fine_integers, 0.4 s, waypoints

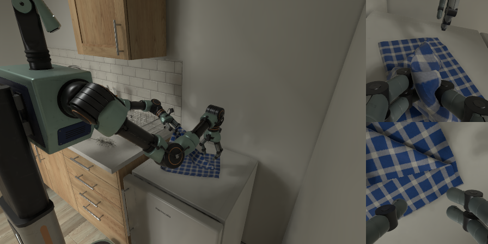R 565 -406 115, 1 3 -100, -4 -100 -3, 44, tips 0 -31 146, 12 30 147, -12 30 147. L 618 -166 151, -8 -87 -49, -99 1 15, 0, tips 0 6 147, 12 -6 147, -12 -6 148. Camera -232 -759 683, 76 50 -41, 56 -83 2
56545,-40575,11469,-31100,608,-113,4363,0,-3095,14559,1152,2981,14678,-1151,2973,14671,61829,-16606,15134,16016,-14864,7767,0,0,634,14701,1151,-593,14743,-1151,-614,14755

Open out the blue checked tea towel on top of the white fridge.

56282,-42216,6510,-30993,4797,148,4376,0,-3106,14556,1152,2991,14671,-1152,2984,14665,61846,-16565,15171,15943,-14944,7847,5,0,-2110,13052,1151,1475,13638,-1152,1448,13697
